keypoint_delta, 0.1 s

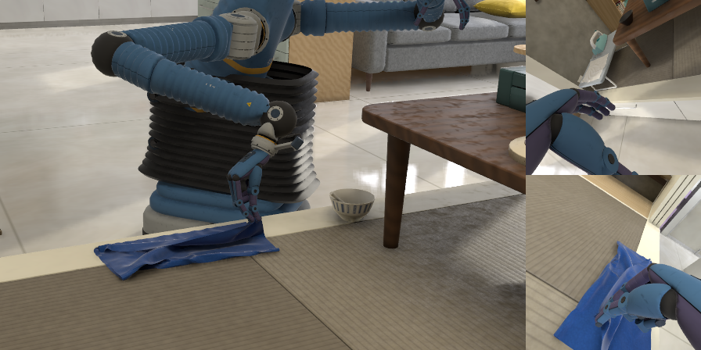R -7 670 1689, 15 97 -22, -91 5 -40, 0, tips 16 32 144, 15 47 144, 6 36 71, -9 35 59. L 551 322 2448, 0 100 0, -94 0 33, 116, tips 15 27 139, 23 -111 142, 6 -111 142, -10 -112 137. Camera 749, 1 32 95, 100 -2 0

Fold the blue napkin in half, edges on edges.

R488495536517488471518488470t499508500i501491496m501500498r500500500 L500500500
